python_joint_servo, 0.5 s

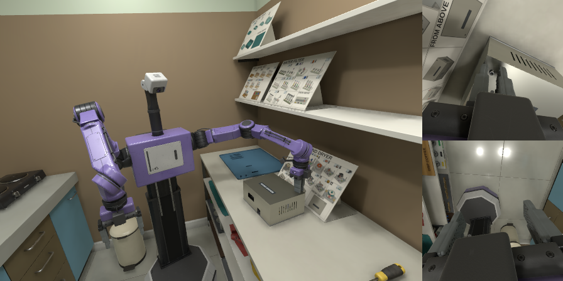R joints 156 7 4 103 7 -64 24, 500 -251 214, 0 0 -100, -1 -100 0, 94. L joints 113 60 54 62 -43 -97 34, 562 528 137, 0 0 -100, 12 -99 0, 16. Torso joints 786. Base. Camera 1103 -207 682, -85 43 -30, 47 88 -8
right.servo_j([2.729, 0.124, 0.072, 1.792, 0.127, -1.114, 0.427])
right.gripper.move(0.094)
left.servo_j([1.966, 1.039, 0.934, 1.079, -0.745, -1.690, 0.589])
left.gripper.move(0.016)
torso.move(0.786)
base.move(0.000, 0.000, 0.000)

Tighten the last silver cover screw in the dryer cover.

right.servo_j([2.728, 0.124, 0.072, 1.791, 0.127, -1.113, 0.427])
left.servo_j([2.072, 0.981, 0.720, 1.075, -0.647, -1.607, 1.796])
